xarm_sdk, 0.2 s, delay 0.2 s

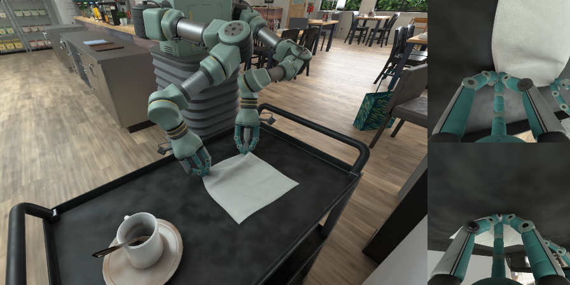R 449 -288 825, 30 27 -91, -25 95 20, 1, tips 0 -8 148, 8 6 149, -7 4 148. L 456 -102 824, 28 -30 -91, 62 -67 41, 2, tips 0 7 148, 9 -5 148, -8 -4 148. Camera 861 -554 1279, -65 49 -57, 62 79 -2
right.set_servo_cartesian([449.3, -288.3, 824.8, 167.6, 20.6, -169.4])
right.set_gripper_position(9)
right.move_thumb(0.0, -7.9, 148.1)
right.move_index(8.3, 6.0, 148.7)
right.move_middle(-7.1, 4.0, 148.5)
left.set_servo_cartesian([456.1, -101.6, 824.5, 156.0, 0.1, 42.8])
left.set_gripper_position(12)
left.move_thumb(0.0, 7.3, 148.5)
left.move_index(9.5, -5.2, 148.2)
left.move_middle(-8.1, -3.8, 148.3)

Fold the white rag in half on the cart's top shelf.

right.set_servo_cartesian([449.7, -288.3, 823.8, 167.5, 20.6, -169.4])
right.set_gripper_position(154)
right.move_thumb(0.0, 15.5, 133.4)
right.move_index(-20.5, -11.4, 126.9)
right.move_middle(20.9, -12.7, 126.3)
left.set_servo_cartesian([456.4, -101.5, 823.0, 156.1, 0.1, 42.8])
left.set_gripper_position(233)
left.move_thumb(0.0, -22.8, 128.0)
left.move_index(-24.7, 14.7, 118.9)
left.move_middle(26.6, 15.5, 117.8)
